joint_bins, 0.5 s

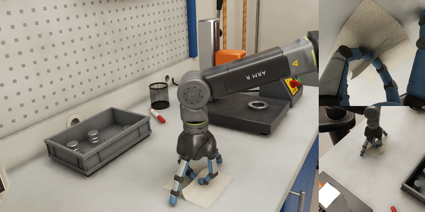R joints -57 -50 -93 112 126 -74 34, 249 -363 9, 0 0 -100, -64 77 0, 3, tips 0 -10 141, 102 0 139, 0 8 141, -101 0 140. Camera 384 225 474, -8 -92 -38, -99 13 -9

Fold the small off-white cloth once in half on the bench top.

128 128 128 128 128 128 128 0 128 141 123 122 128 133 128 114 122 134 128 133
